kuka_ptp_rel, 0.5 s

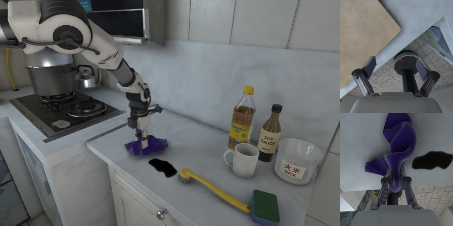R joints 122 69 70 -48 -40 21, 399 -733 56, 3 -3 -100, -74 -67 0, 15. L joints 117 0 68 0 -49 0, 680 247 188, 0 0 -100, 0 -100 0, 96. Torso joints 712. Camera -262 -792 497, 90 -7 -42, -7 -100 1

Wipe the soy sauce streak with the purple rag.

R: PTP_REL {A1 -4.98, A2 -0.15, A3 -3.86, A4 7.71, A5 -0.61, A6 -7.21}
R: GRIP(8.1)
